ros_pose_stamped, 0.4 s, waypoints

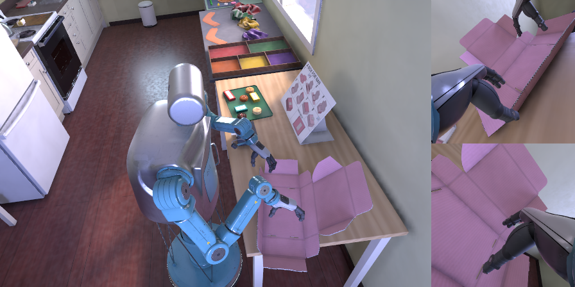R 436 -98 106, 1 -6 -100, 100 -1 1, 96, tips 15 -12 123, 21 101 126, 4 106 125. L 344 163 104, 2 -14 -99, -91 40 -8, 73, tips 15 -3 125, 21 -90 125, 4 -90 126. Base. Camera 314 -747 1166, -14 70 -70, 99 10 -9
right_pose: {position: {x: 0.4360, y: -0.0982, z: 0.1065}, orientation: {x: 0.712, y: 0.702, z: -0.019, w: 0.023}}
right_gripper: {position: 0.0960}
right_thumb: {thumb_x: 0.0151, thumb_y: -0.0119, thumb_z: 0.1231}
right_index: {index_x: 0.0206, index_y: 0.1014, index_z: 0.1256}
right_middle: {middle_x: 0.0040, middle_y: 0.1060, middle_z: 0.1255}
left_pose: {position: {x: 0.3440, y: 0.1631, z: 0.1037}, orientation: {x: 0.544, y: -0.836, z: 0.065, w: 0.030}}
left_gripper: {position: 0.0726}
left_thumb: {thumb_x: 0.0146, thumb_y: -0.0025, thumb_z: 0.1245}
left_index: {index_x: 0.0215, index_y: -0.0900, index_z: 0.1253}
left_middle: {middle_x: 0.0039, middle_y: -0.0902, middle_z: 0.1255}
base: {forward: 0.0000, left: 0.0000, turn_left: 0.000}

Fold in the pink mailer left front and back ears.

right_pose: {position: {x: 0.4369, y: -0.0979, z: 0.1066}, orientation: {x: 0.710, y: 0.703, z: -0.019, w: 0.022}}
right_thumb: {thumb_x: 0.0152, thumb_y: -0.0120, thumb_z: 0.1232}
right_index: {index_x: 0.0204, index_y: 0.1055, index_z: 0.1238}
right_middle: {middle_x: 0.0044, middle_y: 0.1059, middle_z: 0.1259}
left_pose: {position: {x: 0.3363, y: 0.1663, z: 0.0904}, orientation: {x: 0.390, y: -0.907, z: 0.157, w: -0.023}}
left_gripper: {position: 0.0724}
left_thumb: {thumb_x: 0.0147, thumb_y: -0.0022, thumb_z: 0.1246}
left_index: {index_x: 0.0215, index_y: -0.0902, index_z: 0.1253}
left_middle: {middle_x: 0.0038, middle_y: -0.0904, middle_z: 0.1255}
base: {forward: 0.0001, left: 0.0000, turn_left: 0.000}
